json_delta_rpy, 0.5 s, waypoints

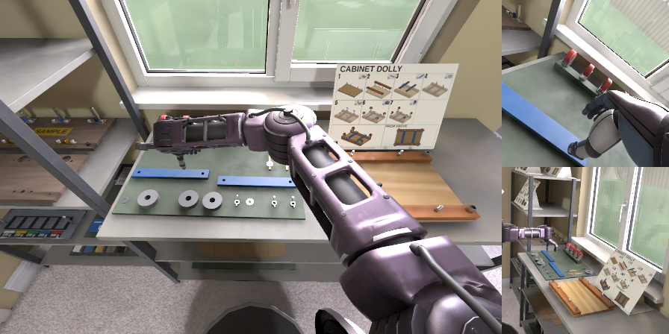R 604 64 91, 3 9 -100, 96 -29 0, 49, tips 12 8 105, 17 70 105, 4 71 105, -10 71 102, -24 73 92. Base. Head -15 49. Camera 127 -21 555, 63 -17 -75, -26 -97 0

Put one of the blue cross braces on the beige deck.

{"arm": {"position": {"x": -0.3, "y": 0.5, "z": 0.1}, "grip": 0.62, "thumb": {"thumb_x": 0.0, "thumb_y": -0.1, "thumb_z": 0.0}, "index": {"index_x": 0.0, "index_y": 0.2, "index_z": 0.0}, "ring": {"ring_x": 0.0, "ring_y": 0.2, "ring_z": 0.0}, "little": {"little_x": 0.2, "little_y": -0.7, "little_z": -0.1}}, "base": {"forward": 11.7, "left": 40.9, "turn_left": 0.3}, "head": {"pan": 0.1, "tilt": 0.0}}
